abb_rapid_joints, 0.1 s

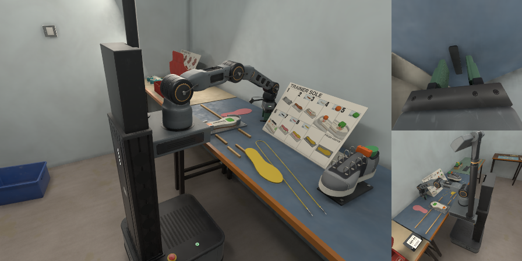R joints -2 76 42 0 62 37, 685 26 30, 0 0 -100, 56 83 0, 38. Torso joints 519. Base. Camera -367 -874 599, 46 76 -45, 86 -51 1
MoveAbsJ [-2.4,76.0,42.1,0.1,62.0,36.7], vmax, fine, tool0;
g_MoveTo 37.7;
Set_torso [519.5];
Set_base [0.0,0.0,0.0];

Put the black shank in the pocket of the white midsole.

MoveAbsJ [-2.1,78.1,39.7,0.1,62.4,37.0], vmax, fine, tool0;
